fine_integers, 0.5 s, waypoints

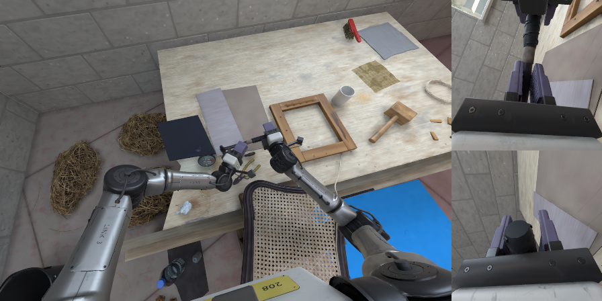R 520 -282 194, 95 -8 -29, -31 -19 -93, 36. L 475 -153 179, 69 -72 7, -11 -20 -97, 14. Base. Camera 216 -14 816, 37 -9 -92, -25 -97 0
51951,-28236,19391,-15671,13723,-12422,3599,47528,-15315,17921,-8965,16796,-19766,1444,0,0,0

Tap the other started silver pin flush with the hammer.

51954,-28304,19405,-15674,13713,-12416,0,47544,-15371,17999,-8938,16791,-19790,48,-4,-1,0
